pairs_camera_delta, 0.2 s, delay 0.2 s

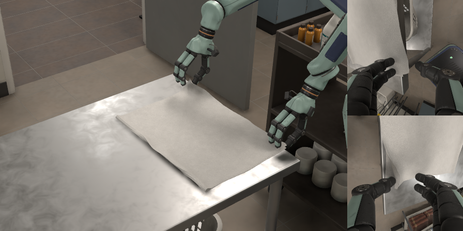R 57 -137 2197, -34 89 31, -74 -5 -68, 48, tips 0 -35 177, 15 35 178, -15 35 178. L 369 88 1958, -43 87 23, 70 16 70, 50, tips 0 37 177, 15 -36 178, -15 -36 178. Camera 1191, 0 -82 -57

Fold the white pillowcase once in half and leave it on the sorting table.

R: position x=+6 y=-2 z=+4 rotation rx=+0.1 ry=+0.0 rz=+0.0 grip=-17 thumb thumb_x=+0 thumb_y=+10 thumb_z=+0 index index_x=+0 index_y=-10 index_z=+0 middle middle_x=+0 middle_y=-8 middle_z=+0 | L: position x=-7 y=+8 z=-2 rotation rx=-6.7 ry=-5.7 rz=+8.0 grip=+1 thumb thumb_x=+0 thumb_y=+0 thumb_z=+0 index index_x=+0 index_y=+1 index_z=+0 middle middle_x=+0 middle_y=+0 middle_z=+0
